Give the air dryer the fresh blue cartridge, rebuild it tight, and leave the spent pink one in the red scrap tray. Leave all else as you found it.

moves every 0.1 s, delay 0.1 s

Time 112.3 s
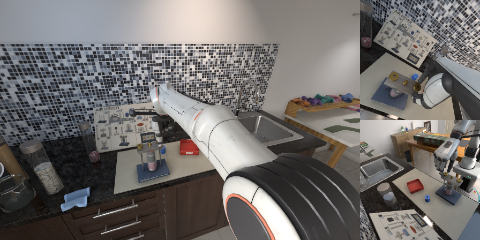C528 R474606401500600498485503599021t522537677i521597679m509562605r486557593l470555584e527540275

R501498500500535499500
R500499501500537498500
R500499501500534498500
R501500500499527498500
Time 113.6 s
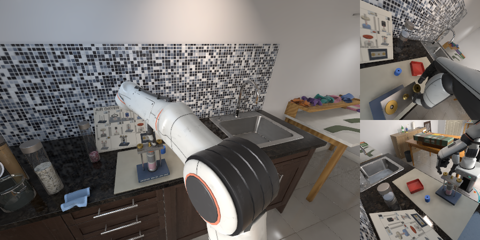C528 R474606401499600497562502578017t521539677i521594679m509562605r486557593l470555584e516543287

Rt500501499i501493499
Ri500493499
Rt500505499i500495499
Rt501513497i501490497m500500497r500500497l500501498
R501499499t502519495i503485495m500499495r500500496l501500496
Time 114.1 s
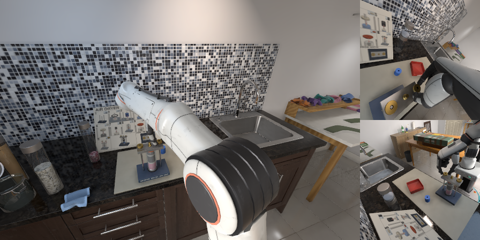C528 R474606401499600497562502578013t521541677i522588679m509562605r486557593l470555584e516543287

R501499499500498500500t502520494i503483494r500500496l501501496
R501499500501495500500t502519495m500500495r500500496l501501496
R501498500501489500500m500500495r500500496l501501496
R501498500500481500500r500501496
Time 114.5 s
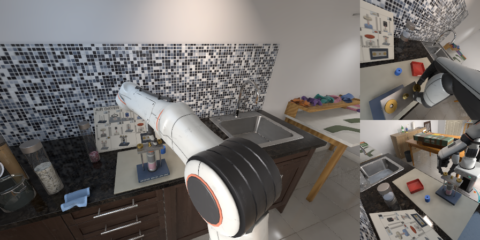C528 R474606401500600498559502581010t521543676i522587678m509561600r486557589l470556580e517543286

R501498500500474501500m500500496r500501496l500501497
R501499500500469501500m500500496r500501496l500501497
R500499500501466501500
R500499500501466501500m500500496r499501496l500501497
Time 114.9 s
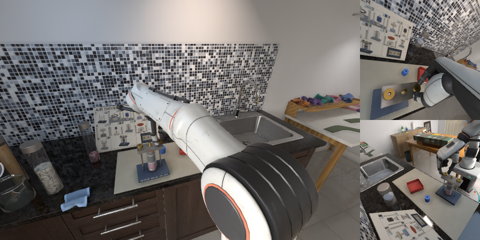C528 R474606402502600497519503598010t521543676i522587678m509562594r486558583l470558575e524541278

R500499499501468502500
R500499499500470502500m500501497r499502498l499501498
R500499500500472502500
R499499500500473502500m500502498r500502499
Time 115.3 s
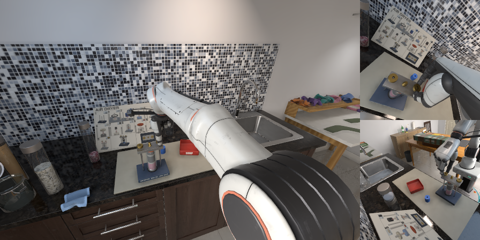C528 R474606402503600497476503597010t521543676i522588678m510562591r486559580l469559573e526540276

R499499499500473501500
R499499499500472501500
R499499499500471502500
R499499499500470502500
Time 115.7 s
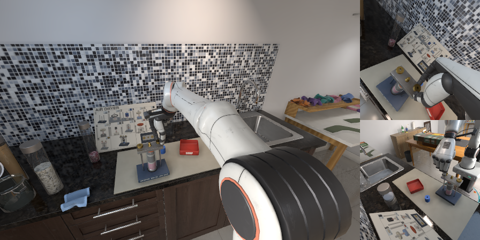C528 R473606402504600499438503578011t520543676i522588678m510564589r486561580l469559572e526541280

R499499499499468501500
R499499498499466501500
R499499498499465501500
R499499498498467500500
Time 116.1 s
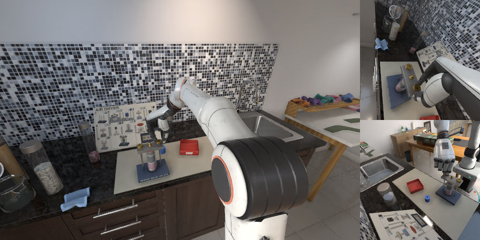C528 R473605402503600502406502533011t520543676i522588678m510564589r486561580l469559572e525545295

R499499498498469500500
R499499497498474500500
R499499497498482500500
R499499497498488500500
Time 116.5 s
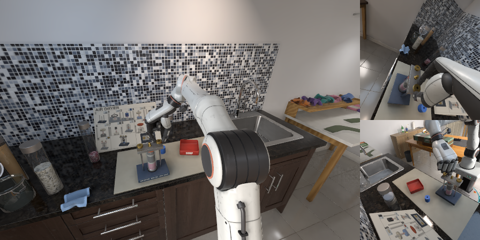C528 R473605401502600503400502490011t521543677i522587678m510564589r486561580l469559572e523551308

hold
hold
hold
R500499499500500500500
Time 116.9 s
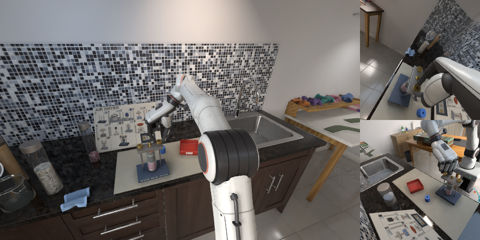C528 R473605401501600502402502483011t521543677i522587678m510564589r486561580l469559572e523552310

hold
hold
hold
R500499499500500500500
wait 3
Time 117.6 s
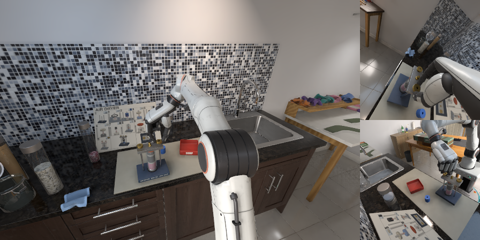C528 R472605401501600503402501482012t521542677i522587678m510564589r486561580l469559572e523552310

Rt502513497i501489497
Rt500504499i500497499
Rt500499500i500501500
Rt500499500i500501500
Rt500499500i500502500
Rt500499500i500503500
Rt500495499i500507500m500500503r500499502l500499502
Rt500495499m500498507r500499505l501498505
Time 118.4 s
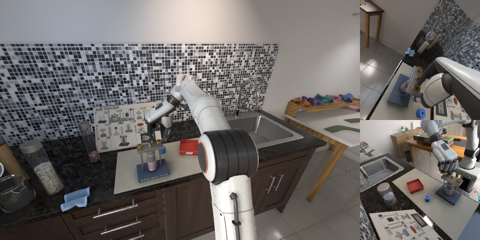C528 R472605401501600503402501482017t521539677i522590678m510564589r486561580l469559572e523552310

Ri499505500m500496508r500498505l501498504
Rt500499500m499500507r500498510l501498507
R501499499500501500500t500501500m499501506
R501499498499505499500m499501506r500499507l500500505
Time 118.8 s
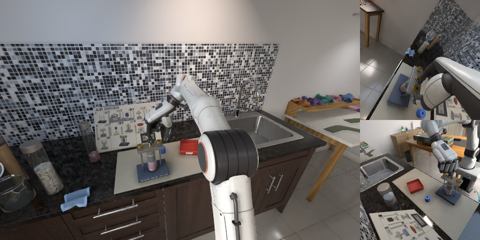C528 R472605401501600503402501483023t521535676i521597678m509562598r486558588l469556579e523552310

R501500497499511499500m500500503l501500502
R501499497500519500500m500500503r500500502l501500502
R502498498500527500500m500500503r500500501l501500502
R502498499501533500500l500500502
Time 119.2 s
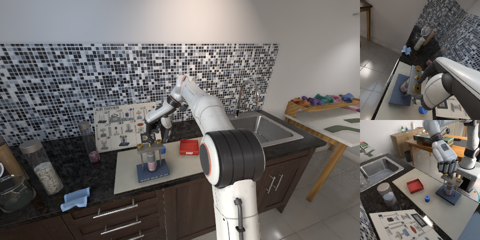C528 R473606401503600500400503505022t521536676i521597678m509562602r486557593l470556583e524547301

R501499499501537500500m500500503
R502498499502537500500
R502498499502534500500
R501498498502531500500
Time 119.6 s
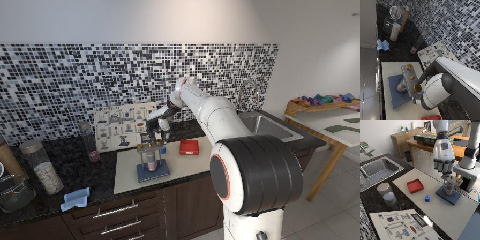C528 R473606401503600498417504556022t521536676i521597678m509561605r486557594l470556584e526542286

R501498498502528500500
R501498499502528500500
R501499499502528499500
R500499498502528499500
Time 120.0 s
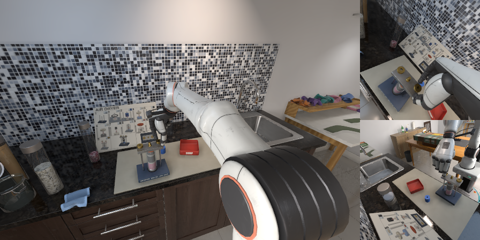C528 R473606401501600497450503586022t521536676i521597678m509561605r486557594l470556584e527540277

R500498498501528499500
R501498498501529499500
R501499499501530499500
R500499499500533499500
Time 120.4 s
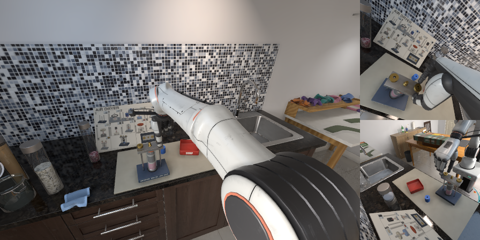C528 R474606401500600497492503600022t521536676i521597678m509561605r486557594l470556584e526540275

R500500499500537498500
R500500499500536498500
R499499499500532498500
R500499499499524498500
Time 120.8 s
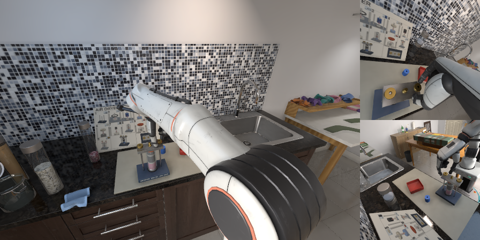C528 R474606401499600498544502590022t521536676i521597678m509561605r486557594l470556584e520542283

R500500499499516499500
R501500499499509499500
hold
hold
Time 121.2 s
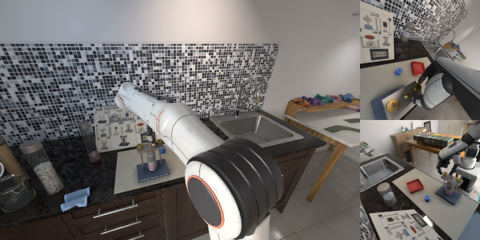C528 R474606401499600498562502578022t521536676i521597678m509561605r486557594l470556584e516543286

hold
hold
R502499501501500500500
R502499502
hold
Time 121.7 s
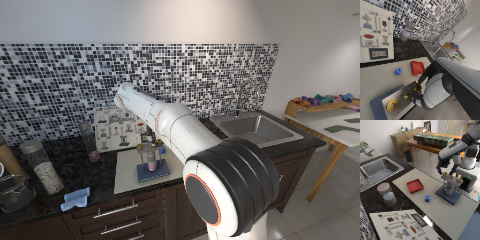C528 R474606401500600498562502579022t521536676i521597678m509561605r486557594l470556584e516543287

hold
hold
Rt500503500i500495500
hold
Rt500503500i500495500
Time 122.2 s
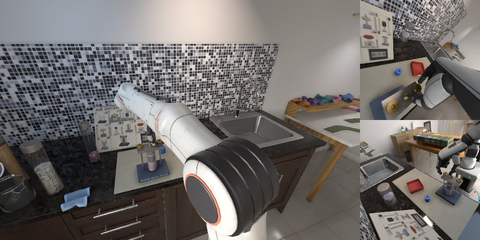C528 R474606401500600498562502579020t521537676i521595678m509561605r486557594l470556584e516543287

Rt500503501i500495500
Ri500495500
Rt500503500i500495500
Rt500505500i500499500
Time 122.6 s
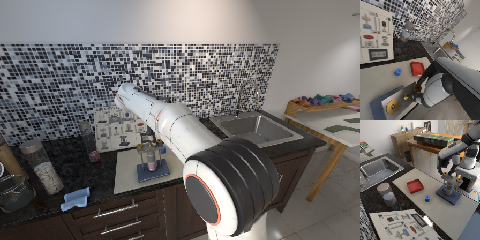C528 R474606402500600498562502579013t522541677i522590679m509562606r486557594l470556584e516543287

R501499499t500506500
R501499499500498500500t500503499i501494499
R501499499500494500500t501509497i502487497m500500496r500500497l501500498
R501499500500488500500t501515495i503481494m500499495r500500496l501501496
R501499499500481500500t501517495i503481494r500500496
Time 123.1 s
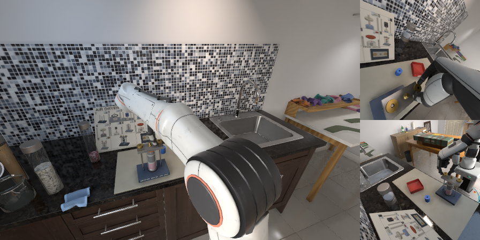C528 R474606402500600498556502583011t522543676i522589679m509562604r486557592l470556583e518543285

R501499499501474501500t501518495i503481494m500500495r500500496l501501496
R501499499501468501500m500500495r500500496l500501497
R501499499500466501500r500500496l500501497
R501499499500466501500m500500496r500501496l500501497
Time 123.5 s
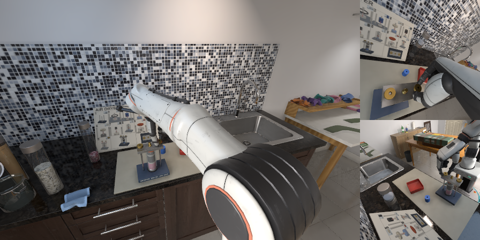C528 R473606402502600498517502599010t522543676i522588678m509562598r486557587l470558578e524541278

R501499499500468502500t501517495m500500496r500501496l500501497
R501499499501471502500
R501499499501472502500m500500496r499501496l500501497
R501499499500472502500
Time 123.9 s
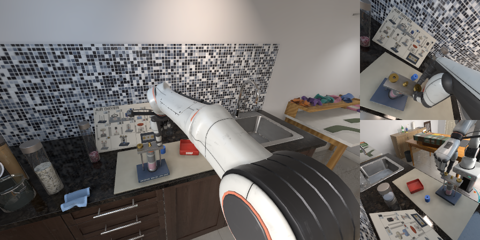C528 R473606402503600499470502595010t522543676i522588678m509562593r486558583l470559575e527540276

R501499499500473501500m500501497r499502498l500501498
R501499499500472501500
R501499499499471502500m500502498r500502499l500500499
R501499500499471502500
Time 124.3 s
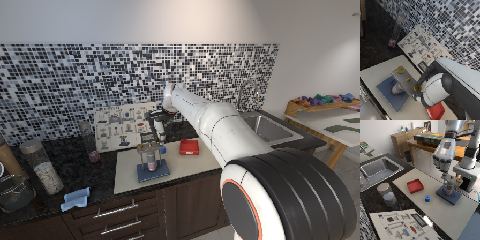C528 R473606402503600500437502577010t522544676i522588678m510562590r486560580l469560573e527541279

R501499500499469501500
R501499499499467501500
R501499499499465501500
R501499500499466501500
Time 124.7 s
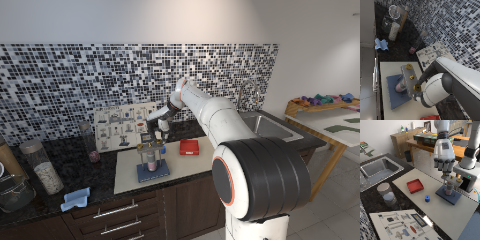C528 R473606401502600502406502534011t523543676i522588678m510564589r486561580l469560572e525545295

R501499500498469500500
R502499499498474500500
R502499499498481500500
R502499500498488500500
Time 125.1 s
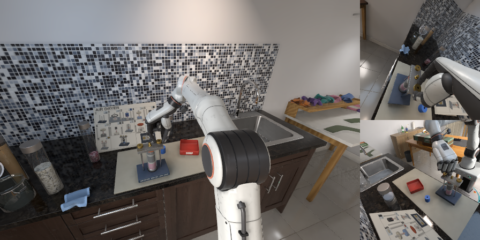C528 R473606401501600502400501490011t523544676i522588678m510564589r486561580l469560572e524551308

hold
hold
hold
Rt499508498i501490497
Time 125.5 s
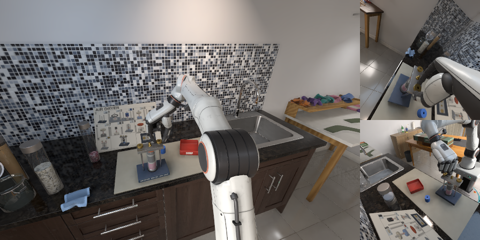C528 R473606401501600501401501483011t523544676i522588678m510564589r486561580l469560572e523552310

Rt501500500i500499500
Rt500499500i500501500
R501499499t500498500i500501500
Rt500498500i500501500
Rt500497500i500502500
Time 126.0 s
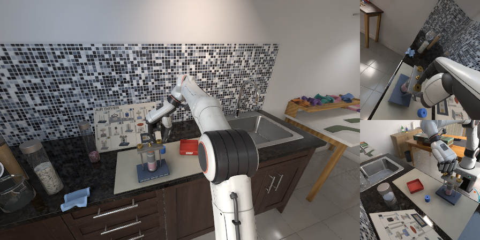C528 R473606401501600501401501483014t524542676i522591679m510564589r486561580l469560572e523552311

Rt499494500i500507499m500499506r500500504l501498504
Rt498496500i499507499r500499506l500498504
Ri499504499m499498511r500498505l501497508
Rm499500506r500497508l500499505
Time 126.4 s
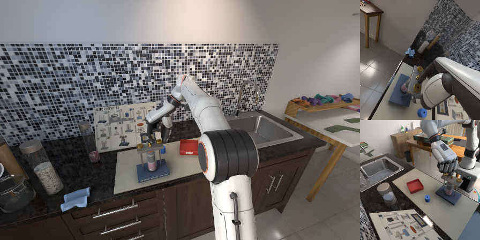C528 R473606401501600501401501483022t522537676i522597678m510563594r486560584l469558576e523552311

R501499499500502500500i500499500m499501506r500500505l501500505
R501499499500506500500m500500503r500501505l501500502
R501499499501513500500m500500503r500500503l501500502
R501499498501522500500m500500503l500500502
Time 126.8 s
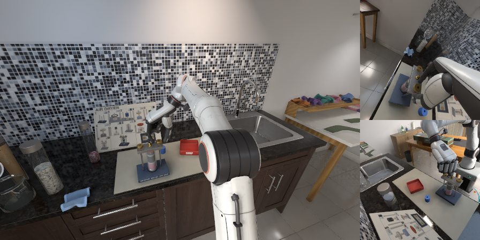C528 R473606401501600500400501490022t522537676i521598678m509562601r486559591l469557582e523551309

R501498498501530500500m500500503r500499502l500500502
R501498498501535500500m500500503r500499502l500499502
R501498499501537500500
R501498499502535500500l501499501
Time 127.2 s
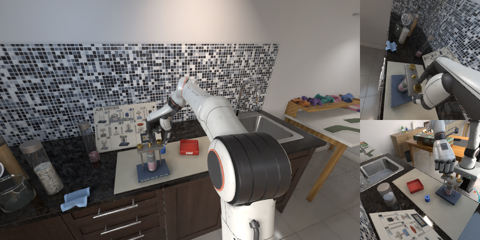C528 R473606401502600498410503543021t522537676i522597678m509562605r486557594l469556584e526543291

R501498499502533500500
R501498498502530500500
R501498498502529500500
R501498499502528499500
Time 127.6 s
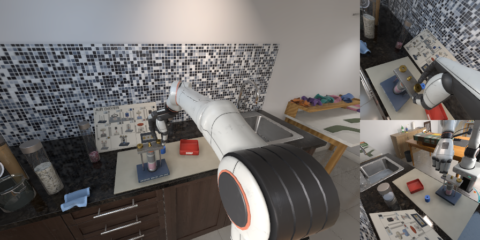C528 R473606401501600498435503576021t522537676i522597678m509562605r486557594l470555585e527541282

R500498499502527499500
R500499499501527499500m500500501
R500499499501527499500
R500499499501528499500
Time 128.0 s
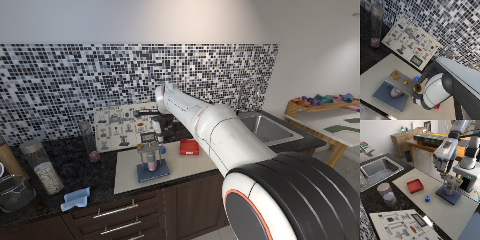C528 R473606402500600498478502597021t522537676i522597678m509561605r486557594l470555585e527540275

R500498499501530499500
R501498500500533499500
R501500500500536498500
R500500500500535498500
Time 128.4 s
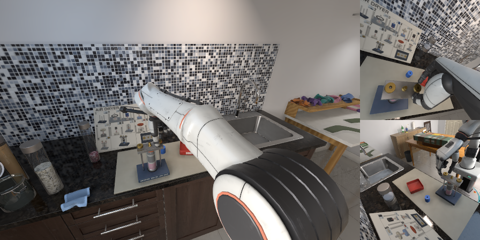C528 R474606402499600498521502598021t522537676i522597678m509561605r486557594l470555585e525540277

R500499499500531498500
R501499499499523499500
R501500500499515499500
R501500500
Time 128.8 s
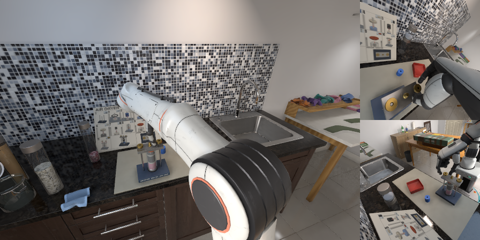C528 R474606402499600499558502581021t522537676i522597678m509561605r486557594l470555585e518542285

R500499499500502499500
R501499499
hold
Rt500501500
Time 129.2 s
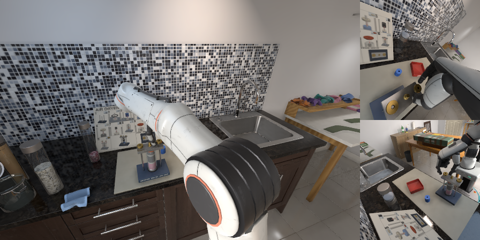C528 R474606402500600499562501579021t522537676i522597678m509561605r486557594l470555585e516543287

Rt500504500i500496500
hold
Rt500504500i500496500
Rt500503500i500496500
Rt500503500i500496500
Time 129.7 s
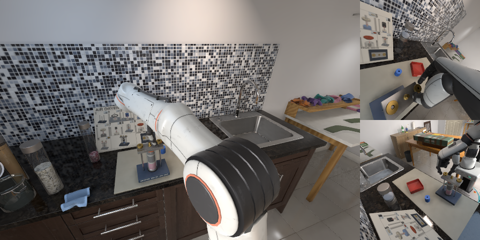C528 R474606402500600499562501579016t522540676i522594678m509561605r486557594l470555585e516543287

Rt500499500i500496500
Rt499498500i500495500
Ri500495500
Rt500503499i500498499
Rt501510498i501492497m500500497r500500497l500500498
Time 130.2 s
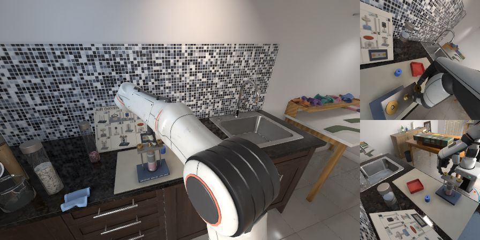C528 R474606402500600499562501579014t521540676i522589678m509562606r486557594l470555585e516543287

Rt501516496i502486495m500499495r500500496l501500496
Rt501517496i502484495m500499495r500500496
R501499499500497500500m500500495r500500496l501501496
R501499499500493500500m500500495r500500496l501501496
R501499499500486500500r500500496
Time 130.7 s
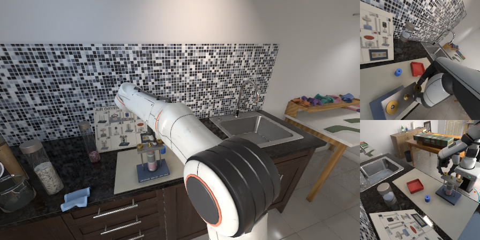C528 R474606402500600499559501581011t521543676i522588677m509561599r486557589l470556580e517543286

R501498499500478500500m500500496r500501496l500501497
R501498499500471501500m500500496r500501496l500501497
R501499499500468501500
R502499498501466501500m500500496r499501496l500501497
